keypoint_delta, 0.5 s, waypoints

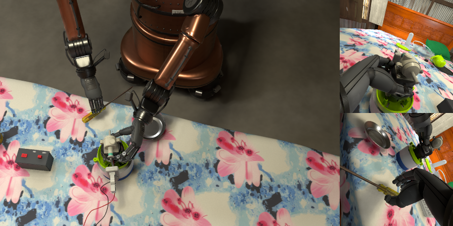R -244 1222 661, -6 100 -5, 35 -3 -93, 34, tips 13 18 104, 17 63 105, 3 66 105, -11 70 102. L -163 1136 454, -87 35 -35, -37 1 93, 56, tips 13 -4 106, 18 -72 105, 4 -72 105, -11 -77 102. Camera 1273, 1 89 45, 100 -1 0

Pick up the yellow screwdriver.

R467508474491500517533503509t499491500i501508500m500504500r500500500 L500500500506500486495500514t502457491i500526495m500512498r501506500
